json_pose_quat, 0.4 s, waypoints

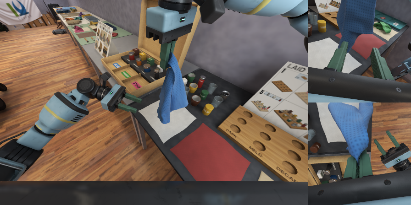R 468 -31 1171, 6 7 -100, -73 68 0, 3. L 458 74 994, -27 -94 -19, -96 28 1, 44. Base. Head 0 49. Camera 187 0 1320, 66 0 -75, 0 -100 0
{"right": {"position": [0.468, -0.031, 1.171], "rotation": [0.040, -0.399, 0.916, 0.018], "gripper": 0.003}, "left": {"position": [0.458, 0.074, 0.994], "rotation": [0.511, 0.465, -0.614, 0.381], "gripper": 0.044}, "base": [0.000, 0.000, 0.000], "head": [0.002, 0.851]}

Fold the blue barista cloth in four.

{"right": {"position": [0.478, -0.034, 1.154], "rotation": [0.035, -0.311, 0.950, 0.012], "gripper": 0.000}, "left": {"position": [0.439, 0.085, 0.972], "rotation": [0.477, 0.505, -0.606, 0.389]}}
